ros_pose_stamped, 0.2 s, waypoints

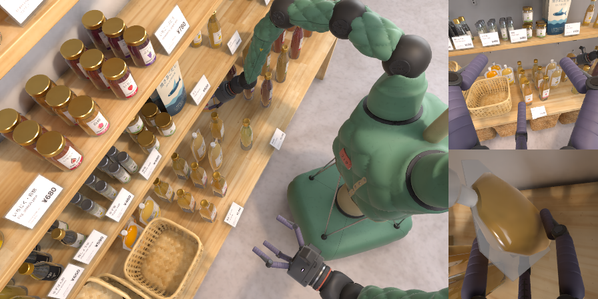R 560 -543 539, 74 -22 -64, -28 -96 0, 56. L 529 142 915, 59 -80 -7, -72 -56 40, 102. Camera 612 260 1749, -5 -42 -91, -96 26 -7
right_pose: {position: {x: 0.5602, y: -0.5432, z: 0.5387}, orientation: {x: 0.896, y: -0.127, z: 0.420, w: 0.061}}
right_gripper: {position: 0.0557}
left_pose: {position: {x: 0.5293, y: 0.1417, z: 0.9147}, orientation: {x: 0.707, y: -0.189, z: 0.531, w: 0.427}}
left_gripper: {position: 0.1020}

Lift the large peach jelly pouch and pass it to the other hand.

right_pose: {position: {x: 0.5496, y: -0.5346, z: 0.5444}, orientation: {x: 0.898, y: -0.128, z: 0.418, w: 0.057}}
right_gripper: {position: 0.0465}
left_pose: {position: {x: 0.5298, y: 0.1411, z: 0.9146}, orientation: {x: 0.707, y: -0.189, z: 0.531, w: 0.427}}
